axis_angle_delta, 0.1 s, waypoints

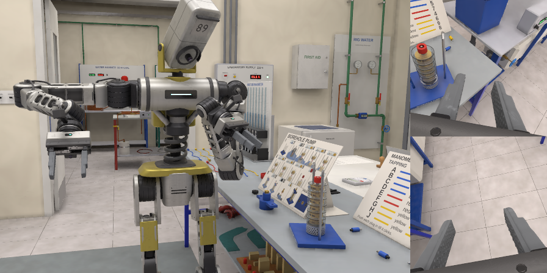R 454 -361 257, 72 1 -69, 1 -100 0, 65. L 406 168 305, 69 52 -50, 60 -80 0, 36. Base. Camera 1426 -249 476, -96 25 -13, 25 97 1

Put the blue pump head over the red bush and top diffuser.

right position: 0.0 0.0 0.0; rotation: -0.41 0.90 -0.12 0.1
left position: 0.0 0.0 -0.1; rotation: -0.08 -0.51 -0.85 0.8
base: 0.1 0.0 5.8
